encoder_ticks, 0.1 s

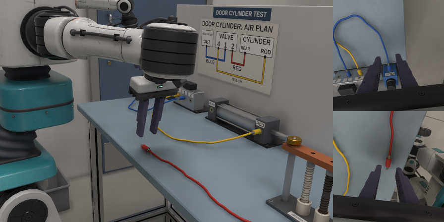R joints 89 82 -95 140 93 -74 -30, 289 -236 67, 0 25 -97, -100 5 1, 34. L joints 111 41 -109 88 98 -75 36, 571 231 158, 23 -3 -97, 15 99 0, 35. Torso joints 368. Base. Camera -211 -951 404, 59 75 -30, 79 -62 3
3062,2976,965,3642,3102,1207,1710,34,3315,2518,805,3048,3165,1193,2461,35,368,0,0,2048

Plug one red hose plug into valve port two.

3005,2965,931,3637,3016,1259,1724,34,3315,2518,805,3048,3165,1193,2461,34,368,0,0,2048
